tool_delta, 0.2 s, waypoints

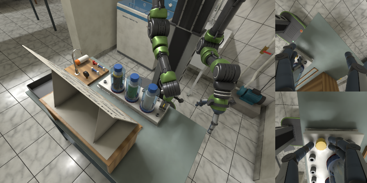R 253 691 491, 0 100 0, -48 0 -88, 37, tips 0 -28 146, 12 27 147, -12 26 147. L 394 543 337, 0 100 0, 4 0 -100, 126, tips 0 75 145, 12 -73 147, -12 -73 147. Base. Camera 750, 9 76 65, 99 -12 0

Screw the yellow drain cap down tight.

R500501500500500459499t500500500i500500500m500500500 L500500500500500500500t500500500i500500500m500500500 B500500500
